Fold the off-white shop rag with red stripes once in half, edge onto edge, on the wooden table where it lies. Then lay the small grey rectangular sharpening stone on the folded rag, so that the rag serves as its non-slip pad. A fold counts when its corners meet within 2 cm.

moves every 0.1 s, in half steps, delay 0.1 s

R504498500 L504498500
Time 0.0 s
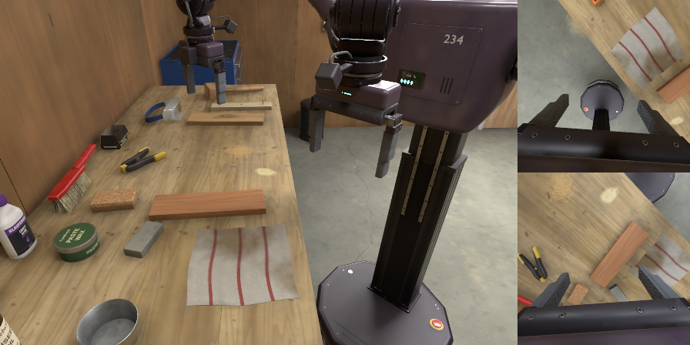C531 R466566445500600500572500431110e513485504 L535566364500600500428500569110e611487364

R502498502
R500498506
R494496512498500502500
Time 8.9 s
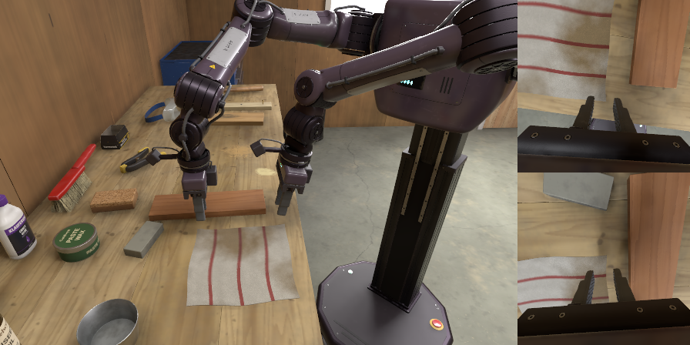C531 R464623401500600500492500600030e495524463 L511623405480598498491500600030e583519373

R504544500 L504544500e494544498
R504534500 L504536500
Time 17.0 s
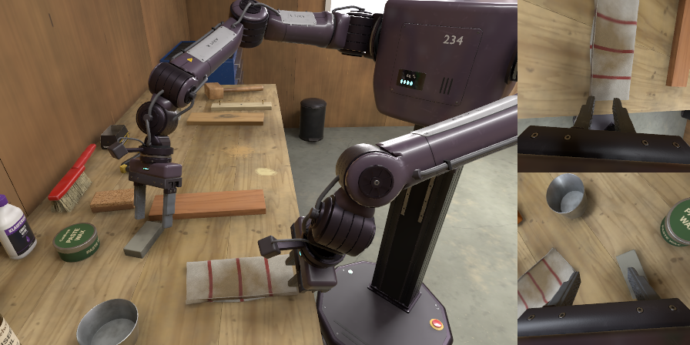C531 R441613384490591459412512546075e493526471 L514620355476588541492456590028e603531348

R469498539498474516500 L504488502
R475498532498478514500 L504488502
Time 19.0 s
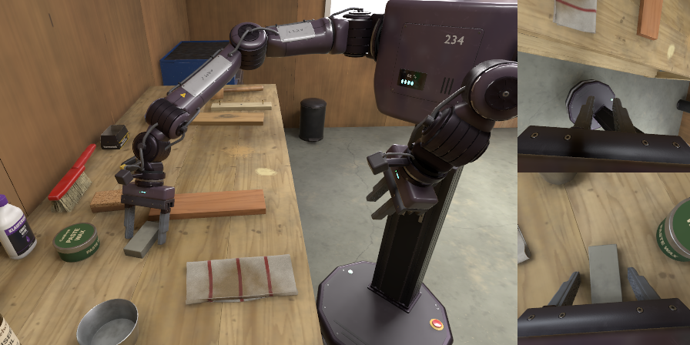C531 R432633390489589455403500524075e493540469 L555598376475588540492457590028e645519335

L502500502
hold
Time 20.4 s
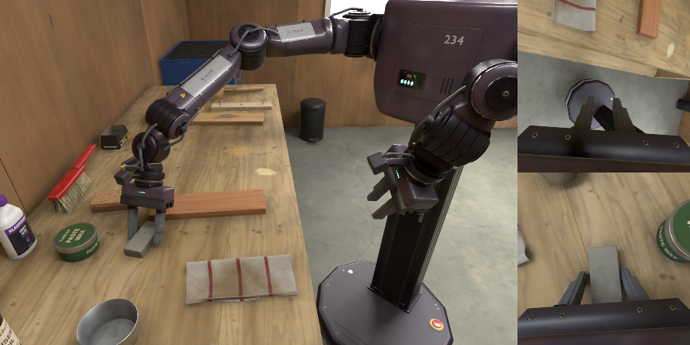C531 R431633390489589455403500524048e493540469 L555598376476588541492456590028e645519335

R504498502500500500460
R504498502500500500490
R504494502500502500490
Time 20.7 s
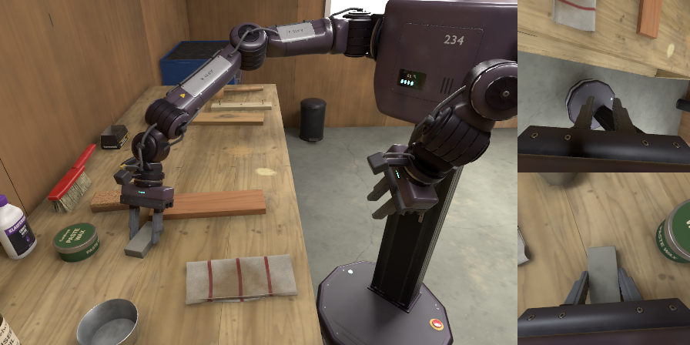C531 R431633390489589455403500524045e493540469 L555598376476588541492456590028e645519335

R504472502500504500490
R506446500498506502500
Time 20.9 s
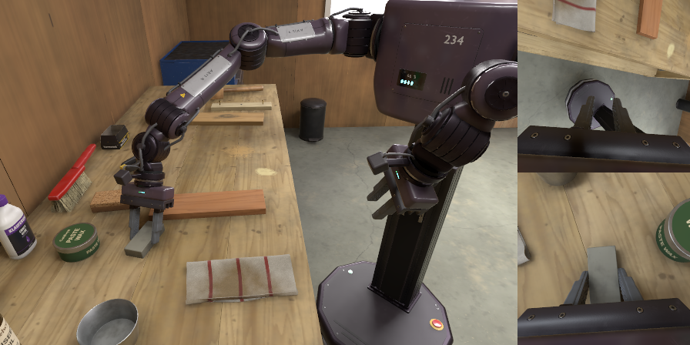C531 R431632390489589455403500525045e493539469 L555598376476588541492456590028e645519335

R520434492498512502500
R540442485500520500500
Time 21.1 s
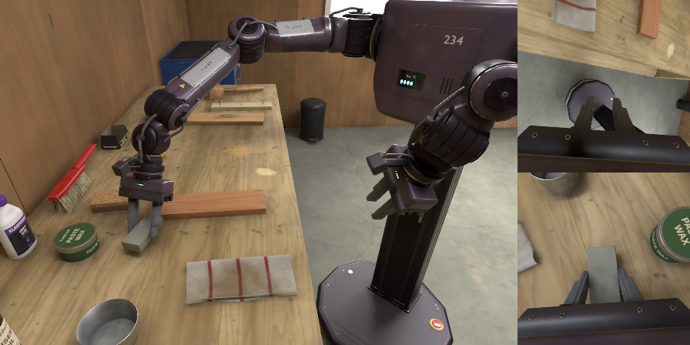C531 R432626390487588455404500528045e492536472 L555598376476588541492456590028e645519335

R552464477502534500500
R558486473500546500500
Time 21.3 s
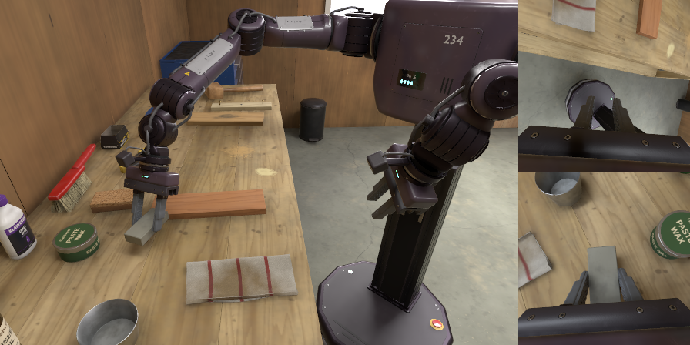C531 R438620387481588457409500541045e492531476 L555598376476588541492456590028e646519335

R565496467500550500500 L502500498
R575498465500550500500
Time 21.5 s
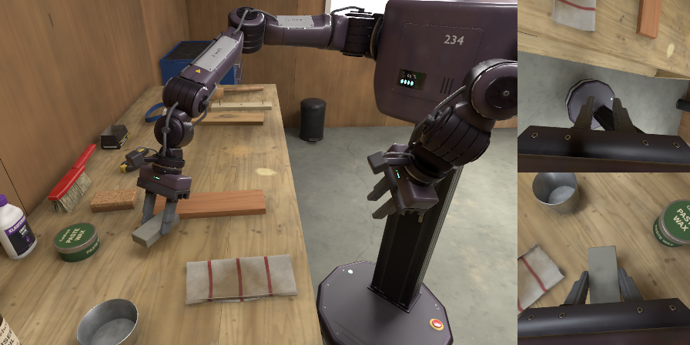C531 R443620384474588461416500554045e492531476 L555598376476588541492456590028e645519335

R581498464500550500500
R581496464500552500500e517502434
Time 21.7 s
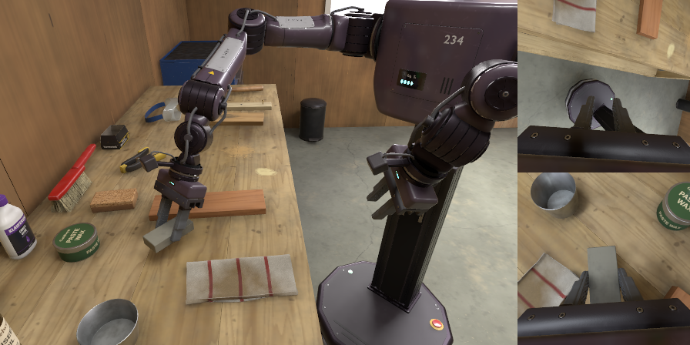C531 R451620380467588466428500569045e492531473 L555598376476588541492456590028e645519335

R581496464500552500500e522506418
R579496466500550500500e528512413
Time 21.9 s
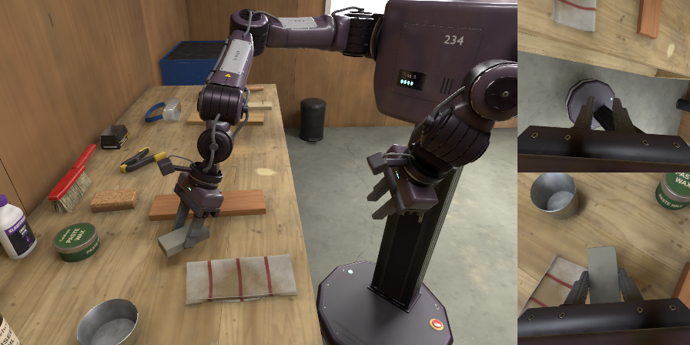C531 R460620376461588473443500582045e494531467 L555598376476588541492456590028e645519335

R575498471500550500500e536516411
R567498473500550500500e546514409
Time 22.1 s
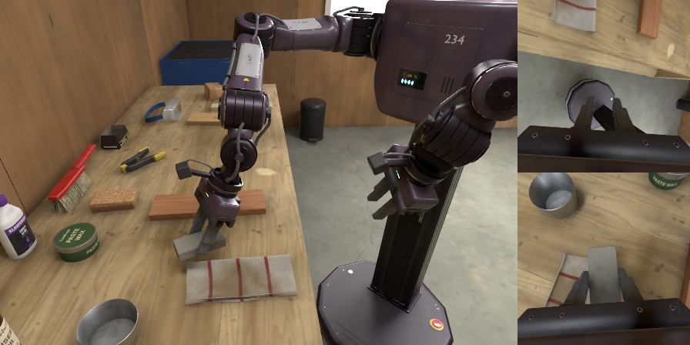C531 R469620372457588481460500592045e497532458 L555598376476588541492456590028e645519335

R560502477500540500500
R554504479500528500500
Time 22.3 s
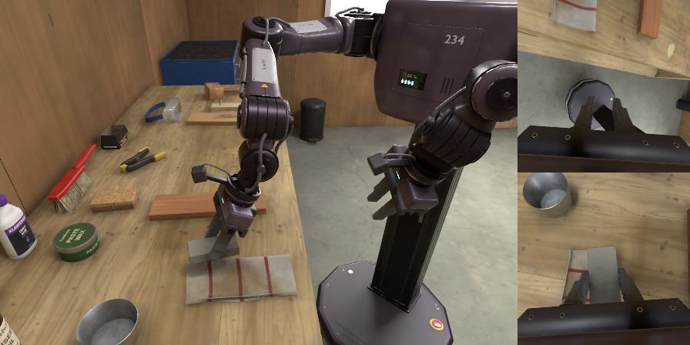C531 R477620369454588491480500598045e503534445 L555598375476588541492456590028e645519335

R550510481500518500500
R548516483500510500500
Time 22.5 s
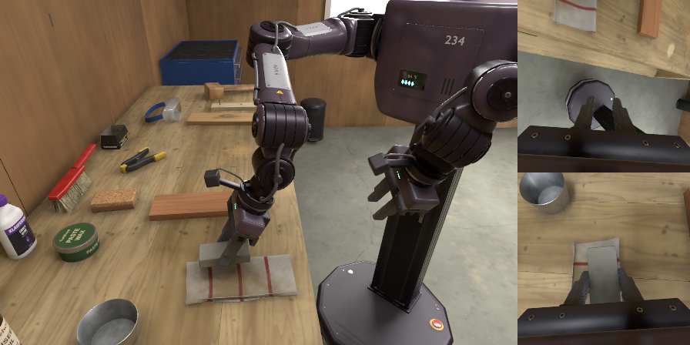C531 R481621367454588494486500599045e505535442 L555598375476588541492456590028e645519335

R542518483498506500500
R534516487498506500500
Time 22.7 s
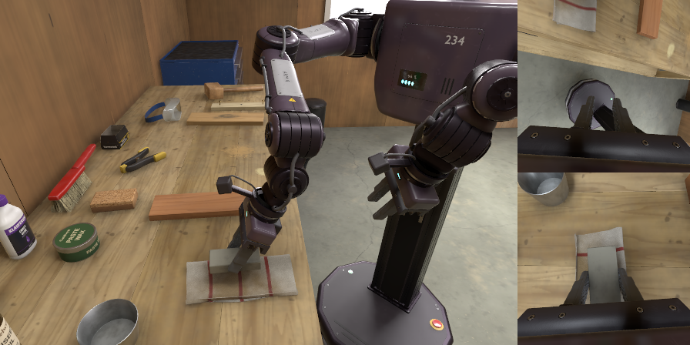C531 R486623365453588495489500599045e509537438 L555598375476588541492456590028e645519335

R520508494
R508500500
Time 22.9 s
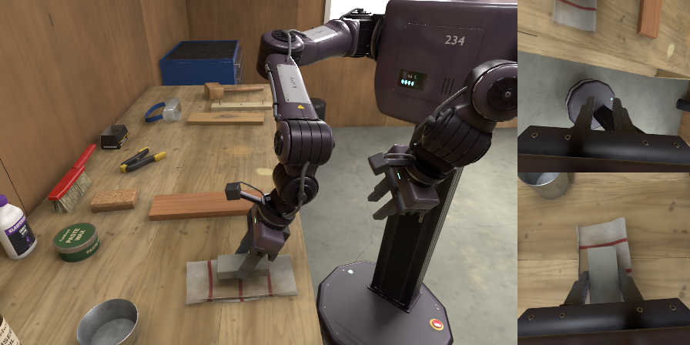C531 R490625363453588496491500600045e511539435 L555598375476588541492456590028e645519335

R500498504500500500500
hold
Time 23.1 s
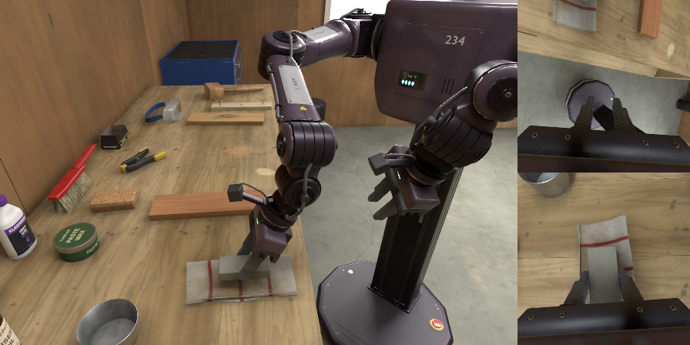C531 R490625363453588496491500600045e512539434 L555598375476588541492456590028e645519335

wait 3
R500498504
R498498504
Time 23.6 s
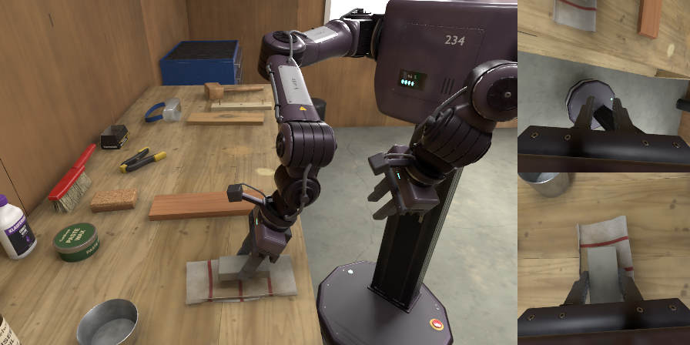C531 R490625363453588496491500600045e512539434 L555598375476588541492456590028e645519335

hold
R500498504
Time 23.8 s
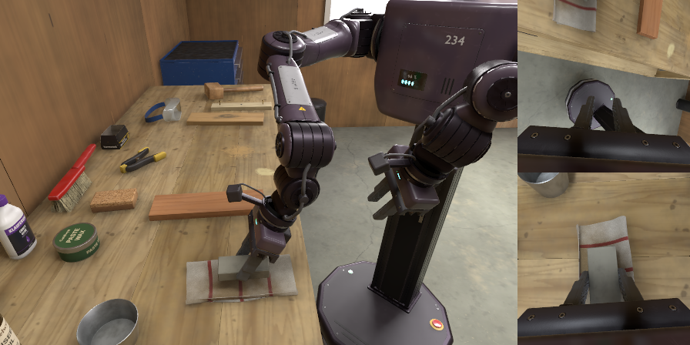C531 R489626363453588496491500600045e512539434 L555598375476588541492456590028e645519335

hold
hold
R502508504
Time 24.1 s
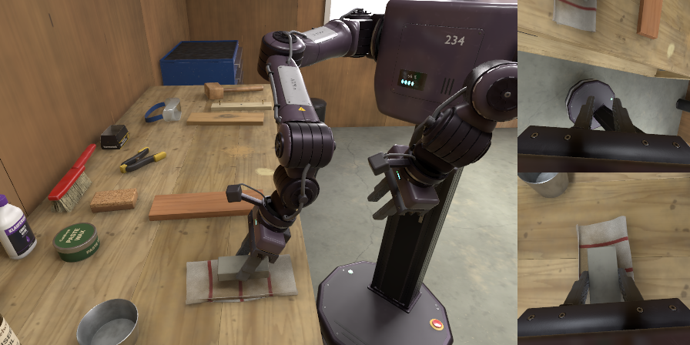C531 R489626363453588496491500600045e512539434 L555598375476588541492456590028e645519335

R502520504
R502524504
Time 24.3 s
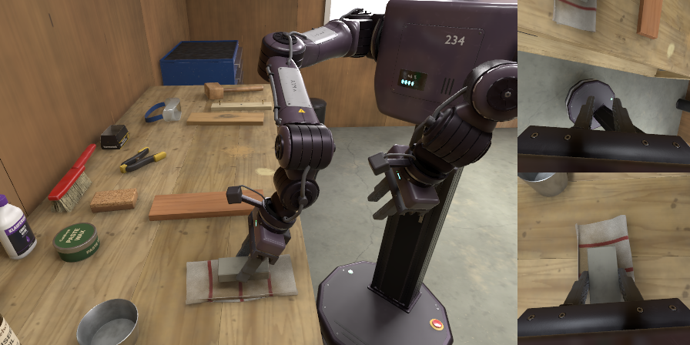C531 R489628363453588496491500600045e512541434 L555598375476588541492456590028e645519335

R500518502
R500514502
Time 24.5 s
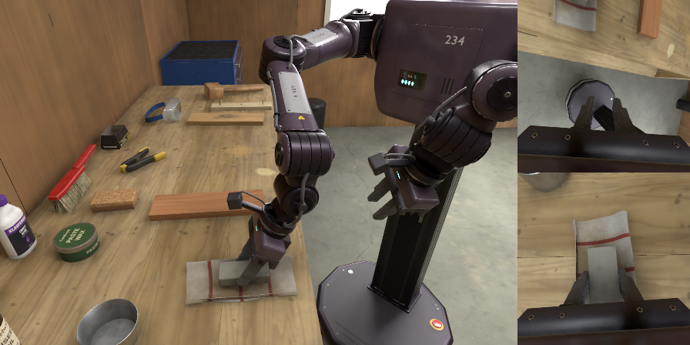C531 R489630363453588496491500600045e512541434 L555598375476588541492456590028e645519335

R502510504
R502504504
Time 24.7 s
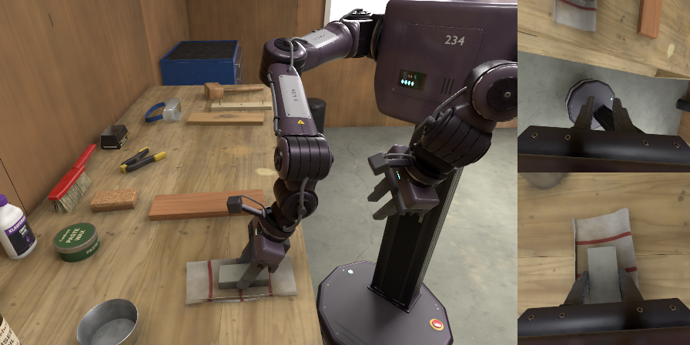C531 R489632363453588496491500600045e513543434 L555598375476588541492456590028e645519335

hold
hold
R500500504500500500521
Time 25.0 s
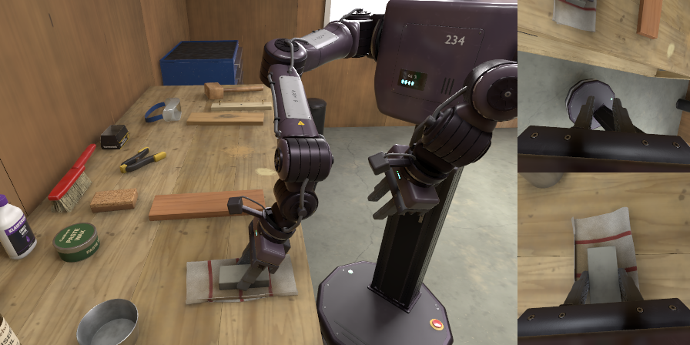C531 R489632363453588496491500600045e513543434 L555598375476588541492456590028e645519335

hold
hold
hold
